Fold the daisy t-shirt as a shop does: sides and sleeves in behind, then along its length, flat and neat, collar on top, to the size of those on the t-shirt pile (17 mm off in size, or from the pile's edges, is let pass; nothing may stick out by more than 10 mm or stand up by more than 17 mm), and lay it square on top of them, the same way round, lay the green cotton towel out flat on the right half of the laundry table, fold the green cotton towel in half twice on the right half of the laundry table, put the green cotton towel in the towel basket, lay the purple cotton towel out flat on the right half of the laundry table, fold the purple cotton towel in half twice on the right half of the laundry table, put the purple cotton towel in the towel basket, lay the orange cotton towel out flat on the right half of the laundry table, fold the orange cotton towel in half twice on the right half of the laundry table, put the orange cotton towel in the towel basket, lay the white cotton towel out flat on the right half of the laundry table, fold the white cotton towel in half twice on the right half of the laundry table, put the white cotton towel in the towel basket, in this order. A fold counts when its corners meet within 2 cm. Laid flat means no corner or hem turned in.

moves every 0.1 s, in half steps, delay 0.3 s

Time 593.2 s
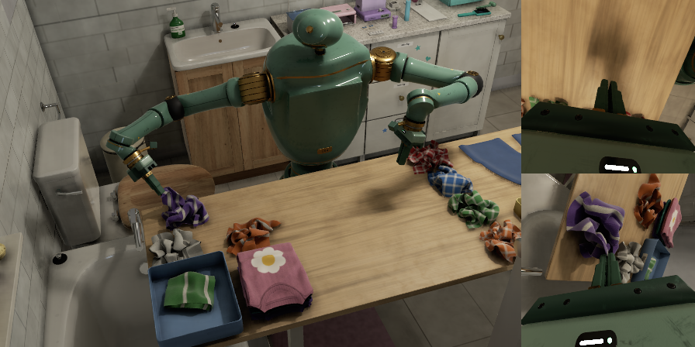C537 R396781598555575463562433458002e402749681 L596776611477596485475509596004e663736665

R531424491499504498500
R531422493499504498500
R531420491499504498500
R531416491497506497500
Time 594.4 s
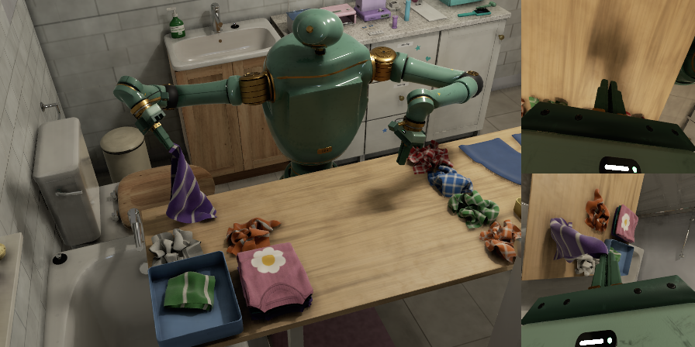C537 R413730593554569452552428454002e399735677 L596776611477596485475509596004e663736665

R552416502494508493500
R563426501494510493500
R569436501494510493500
R572446505494510493500
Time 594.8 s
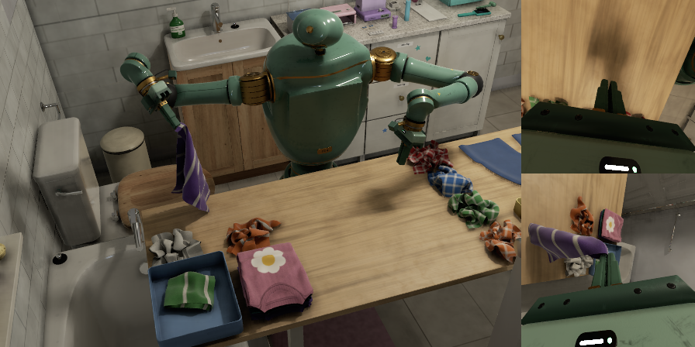C537 R422712594553566446546424454002e399731672 L596776611477596485475509596004e663736665

R574452506492510494500
R579454509492508494500
R583456508494508493500
R587464505494508493500
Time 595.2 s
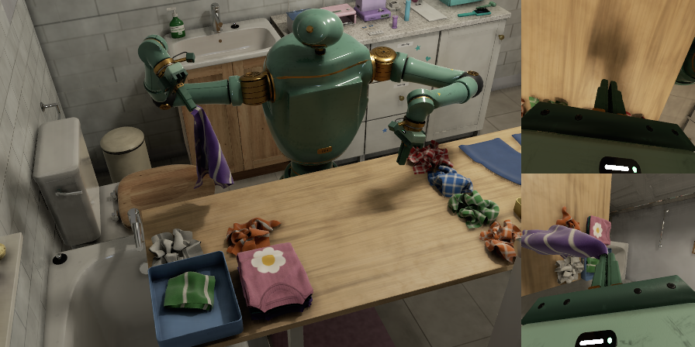C537 R436699594551561439540421453002e399727665 L596776611477596485475509596004e663736665

R588472502495508495500
R591482499495510495500
R595492496495510495500
R592498493497510497500e533476426
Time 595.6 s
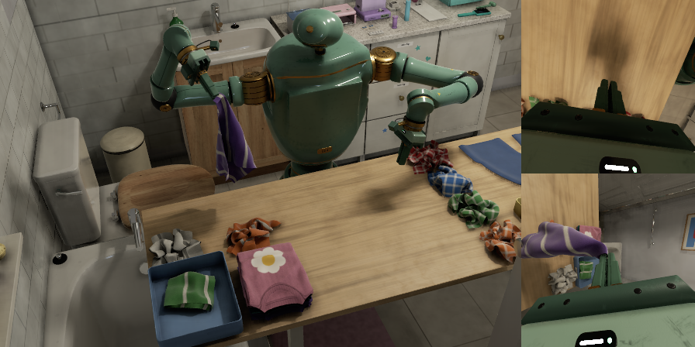C537 R454690595549556433533417455002e400724656 L596776611477596485475509596004e663736665

R589498492499510498500e541468422
R589498490500510500500e549458424
R590498489500510500500
R592498487500510500500
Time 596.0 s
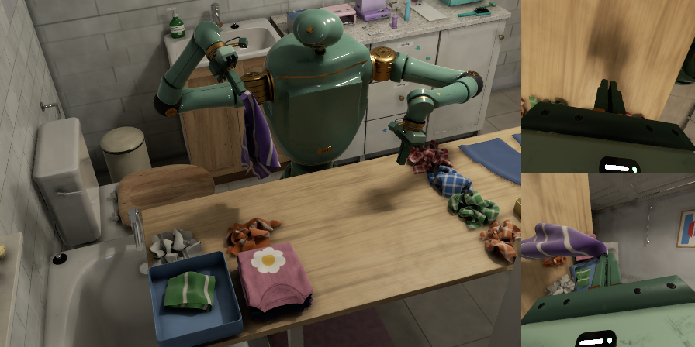C537 R474689594544554428528416455002e406719640 L596776611477596485475509596004e663736665

R589498483500510500500
R586496482499510498500
R586494482499510498500
R582496481500510500500
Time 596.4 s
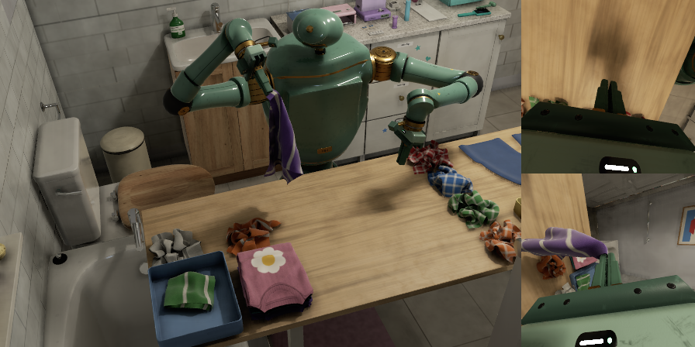C537 R494689590538554425525416452002e418709623 L596776611477596485475509596004e663736665

R578500480500510500500
R570504483502510501500
R565508486504510501500
R565514486504508501500
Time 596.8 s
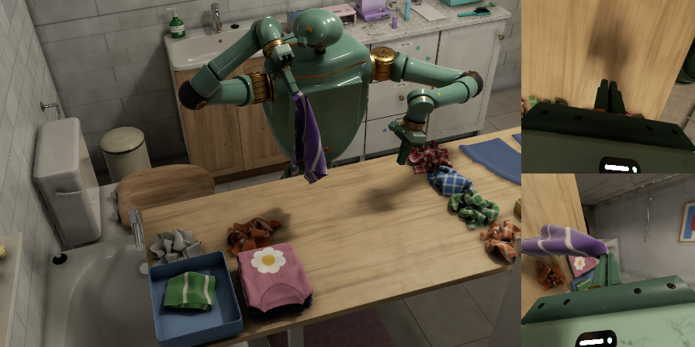C537 R512688586532555423521416450002e433699613 L596776611477596485475509596004e663736665

R564516484506508500500e567486479
R564520482507510502500
R559524481507510502500
R544518486504508501500
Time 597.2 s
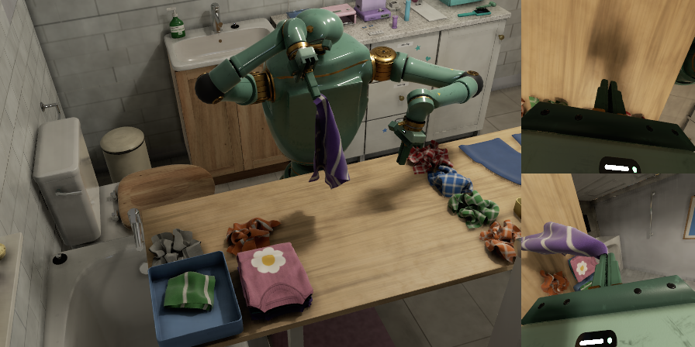C537 R526691582526557422519418446002e447692609 L596776611477596485475509596004e663736665

R526512491504506501500
R513506494
hold
hold
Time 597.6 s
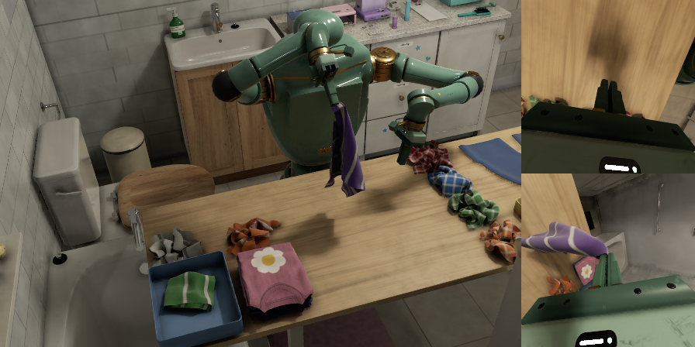C537 R537695578520561423516421441002e460689606 L596776611477596485475509596004e663736665

hold
hold
hold
hold
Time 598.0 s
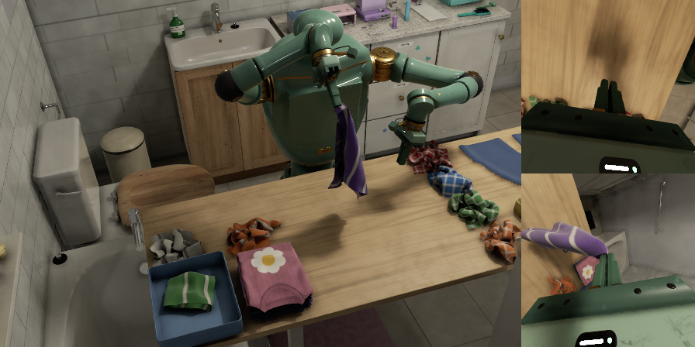C537 R538696578519562424516421440002e462689605 L596776611477596485475509596004e663736665

hold
hold
hold
hold
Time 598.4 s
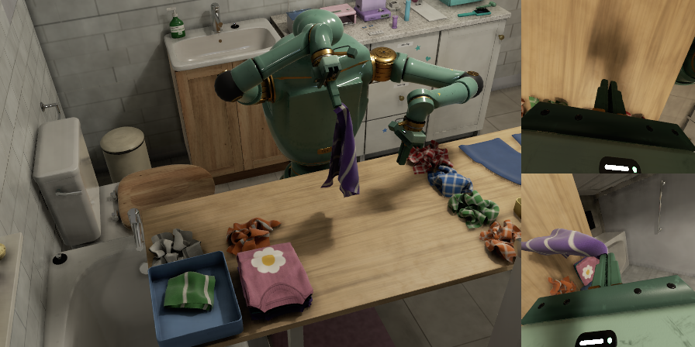C537 R538696578519562424516421440002e462689605 L596776611477596485475509596004e663736665

hold
hold
hold
hold
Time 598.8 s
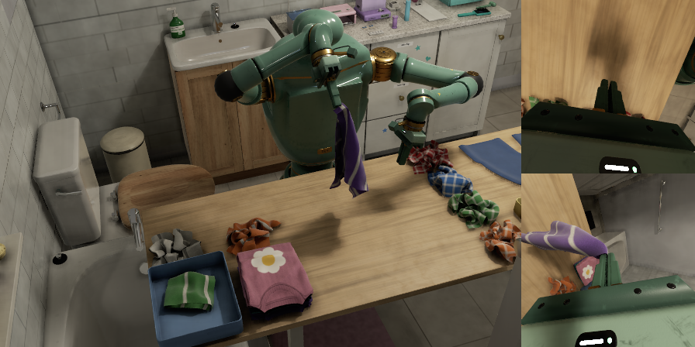C537 R538696578519562424516421440002e462689605 L596776611477596485475509596004e663736665

hold
hold
hold
hold
